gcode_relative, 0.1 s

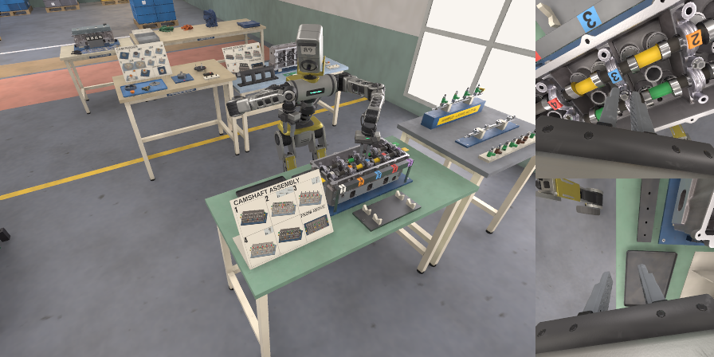R 327 -267 264, 0 0 -100, 94 35 0, 40. L 562 39 190, 0 0 -100, -54 -84 0, 18. Base. Camera 1554 -848 1042, -73 27 -62, 37 93 -3

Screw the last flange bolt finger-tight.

T2 G91 G1 X-0.5 Y0.6 Z0.0 A0.4 B0.3 C8.0 S23.7
